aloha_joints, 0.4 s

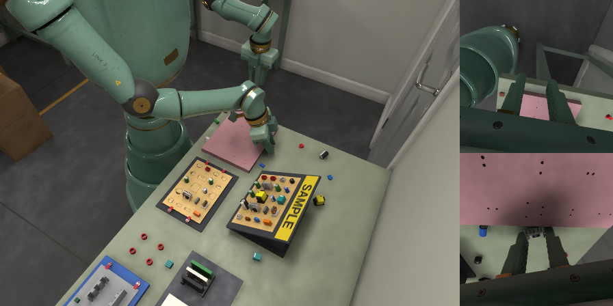R joints 29 -7 -53 60 24 -72 53, 453 59 825, 37 14 -92, -34 94 1, 25. L joints 0 28 -21 119 73 -131 -11, 301 240 907, 0 0 -100, 100 0 0, 30. Torso joints 471. Base. Camera 650 -555 1585, -30 54 -79, 86 51 1
[-0.004, 0.480, -0.363, 2.074, 1.281, -2.293, -0.196, 0.27, 0.498, -0.128, -0.933, 1.039, 0.424, -1.259, 0.933, 0.23, 0.471, 0.000, 0.000, 0.000]

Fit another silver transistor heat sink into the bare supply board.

[-0.005, 0.480, -0.363, 2.073, 1.279, -2.291, -0.197, 0.27, 0.503, -0.123, -0.939, 1.055, 0.438, -1.277, 0.942, 0.17, 0.471, 0.000, 0.000, 0.000]
